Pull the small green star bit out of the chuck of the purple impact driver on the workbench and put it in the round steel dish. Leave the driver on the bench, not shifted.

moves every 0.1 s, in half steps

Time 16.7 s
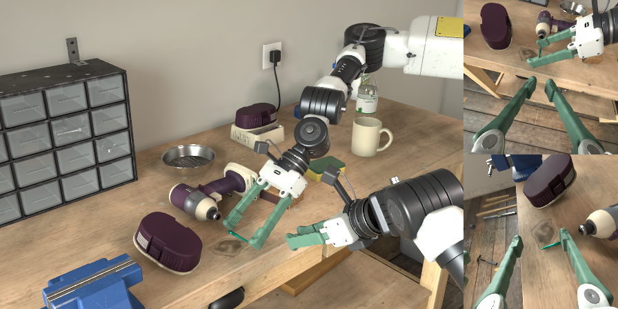C526 R501652467438564454443504582079e583578567 L528642449445561557571500570019e593625342

R485496515
R490498510
hold
hold
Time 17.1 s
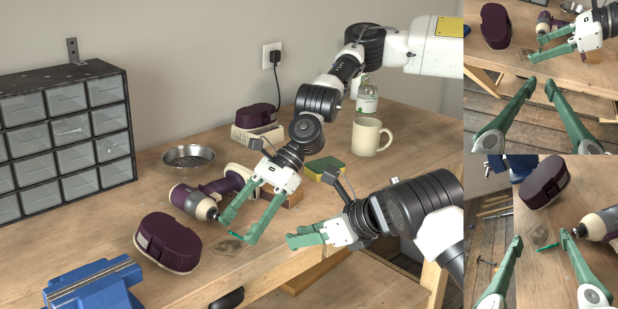C526 R499651470439564454443504582079e584578567 L528642449445561557571500570019e593625342

hold
R496508502
R492516504
R494516502
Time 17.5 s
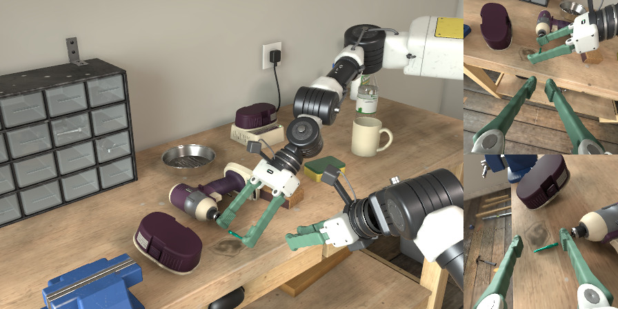C526 R498653470439564454443504582079e584579567 L528642449445561557571500570019e593625342

R498512500
hold
R502502498
R508502494
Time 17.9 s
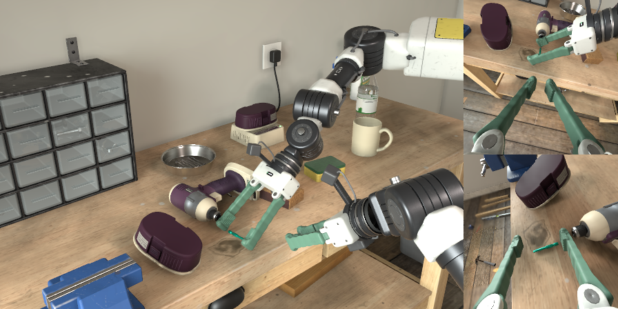C526 R498654470438564454443504582079e584580567 L528642449445561557571500570019e593625342

R514502489
R519502485
R523502481
R523502479
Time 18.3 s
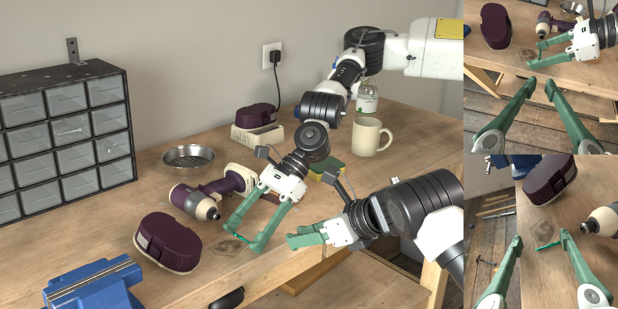C526 R502654466438564454443504582079e583580566 L528642449445561557571500570019e593625342

R521502481
R519502485
R515502487
hold
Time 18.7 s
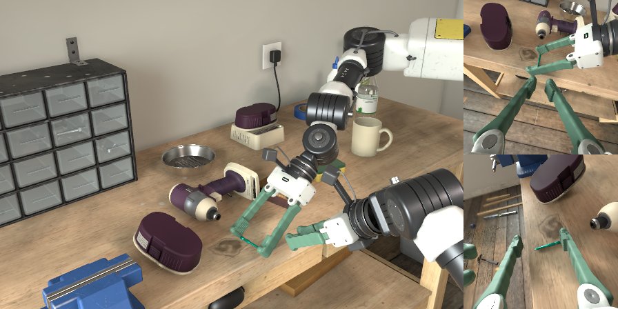C526 R506654463438564454443504582079e583580565 L528642449445561557571500570019e593625342

hold
hold
R506502494e498494496 L504506494
R512502488 L510510488
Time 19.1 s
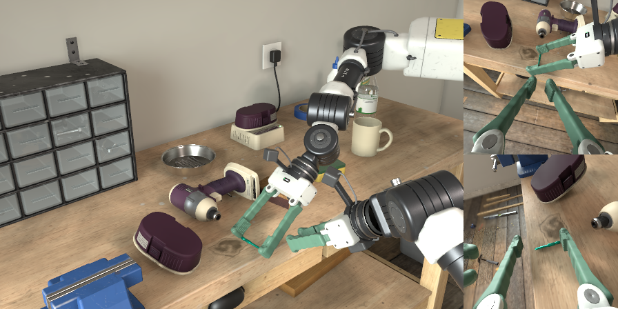C526 R507654462438564454443504582079e583580564 L529643448445561556571500570019e593626342

R517502481 L515512485
R519502479 L515514483
R521502481 L513516482
R517502483 L513514484
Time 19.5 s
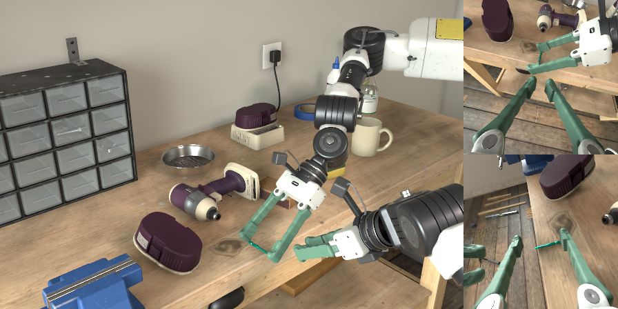C526 R511654459438564455443504582079e582580563 L532646445445561556571500570019e598627338

R515502485 L510512488
R510502488 L508510492
R506502494
hold
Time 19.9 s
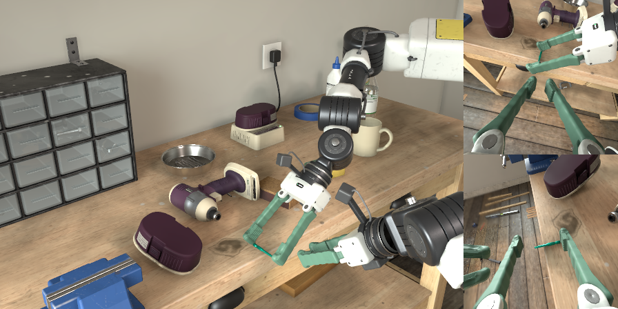C526 R512654457438564454443504582079e582580561 L534648443445561557571500570019e600628335

L500500498
hold
R498498500 L500500500
R496478506
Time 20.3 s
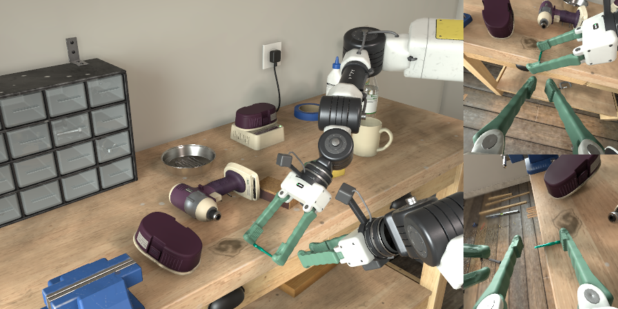C526 R513654457439564454443504582079e582580561 L534648443445561557571500570019e600628335

R490458512498502500496
R489456518496508498500
R493468520492514494491
R495480516488522492500
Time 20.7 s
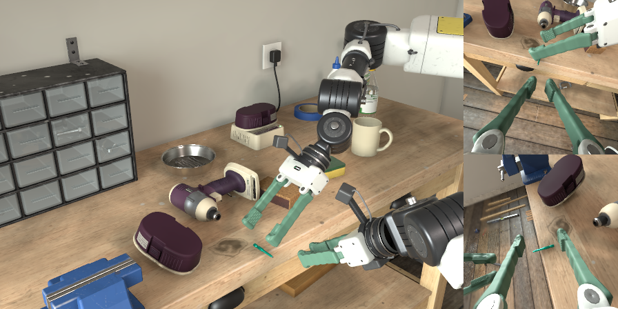C526 R511646461437564456450509586070e583576564 L534648443445561557571500570019e600628335

R496490510484528489495
R498494508484530489500e496504490
R498494508484530491495e497500486
R498494508484530491500e497502486 L496502502
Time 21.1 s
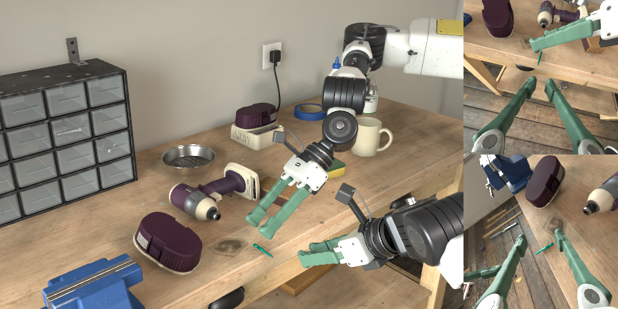C526 R510644462433564463472524593060e582577563 L533648443445561557571500570019e600628335

R500494510484530489496e497506486 L492504504500502500500
R500494510484532489500e497512480 L490506506
R498496510486530489495e495506482 L488506506502502502500
R498496510486530489500e495504480 L488506506502504502500
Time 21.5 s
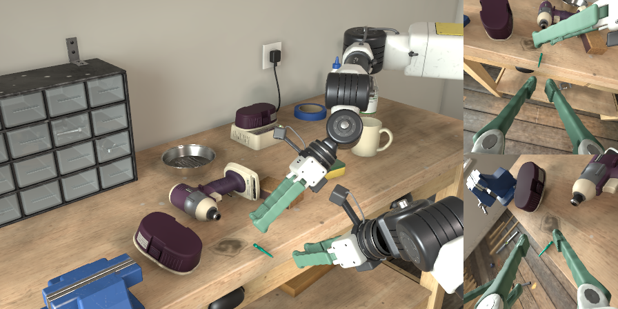C526 R510643465431566471496536593051e581578560 L531649444446561558573500569019e601629336

R500494510484530489495 L488508508502504502500
R500492510484530489500 L484506507
R500498512486530489495 L486508509502502502500
R500496510486530489500 L486506507502504502500
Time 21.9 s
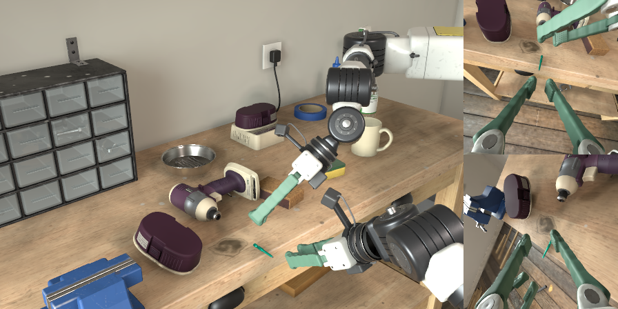C526 R510642467430569479521547586041e581580556 L528651446446559560575500567019e601631338

R500496510484530489495 L488506506
R500494510484532489500 L490506504502502500500
R500494512486532489495 L490506506502504500500
R502494510486530489500e497480476 L490504506
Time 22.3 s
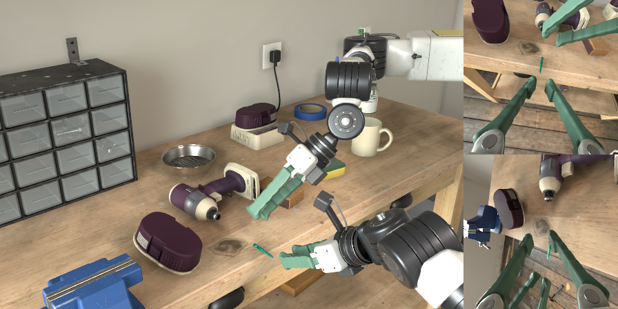C526 R510640469432572487544554572032e580580551 L525652447448558562576500565019e601632339

R500496510486530489496e497466478 L492504506500502502500
R500496510486526491500e499462478 L494504504
R502498508488522492500e499470486 L494504502502502500500
R500494506490518494500e501472486 L492502504
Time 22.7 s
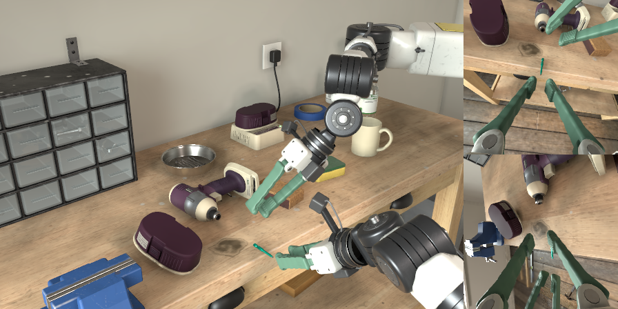C526 R510640471435576492560557556028e580573547 L524653448448558563577500564019e601633339

R500496504494514496500
R500498504496508498500 L498500502
R500502502498502498497
hold
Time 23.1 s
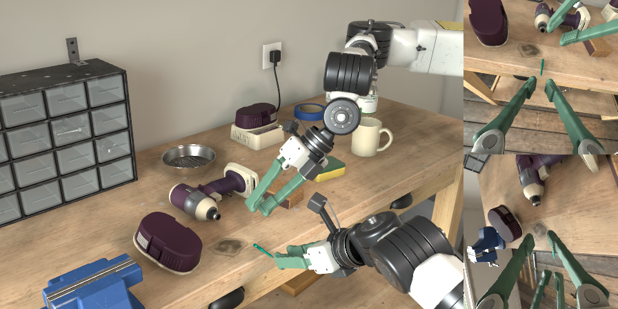C526 R510639472436577493563557552028e580571546 L523653449448558563577500564019e601633340

R500500500
hold
hold
hold
L492510510
